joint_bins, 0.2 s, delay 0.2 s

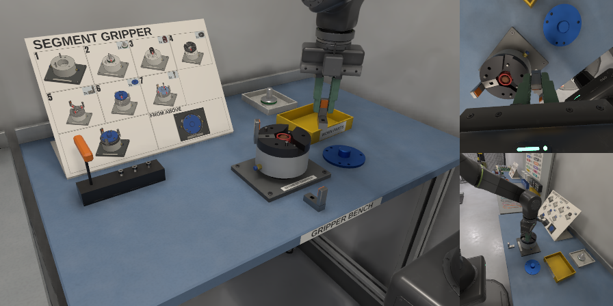R joints -15 18 100 0 62 56, 442 34 157, 1 0 -100, -66 -75 0, 17. Torso joints 438. Base. Camera -38 579 459, 72 -48 -51, -55 -84 1

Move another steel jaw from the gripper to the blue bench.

130 135 149 128 100 81 0 128 128 128 128
